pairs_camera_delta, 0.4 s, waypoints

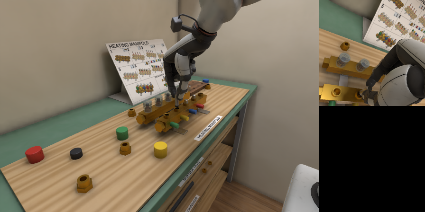R 58 -41 570, 2 92 40, -50 -34 80, 0, tips 21 52 176, 23 80 178, 9 64 89, -15 60 80, -31 59 72. Base. Camera 321, -2 -91 -41

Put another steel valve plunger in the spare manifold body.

position x=+1 y=+0 z=+3 thumb thumb_x=+1 thumb_y=+12 thumb_z=-4 index index_x=+2 index_y=-13 index_z=-5 middle middle_x=+0 middle_y=+0 middle_z=+0 ring ring_x=+0 ring_y=+0 ring_z=+0 little little_x=+1 little_y=+0 little_z=+0
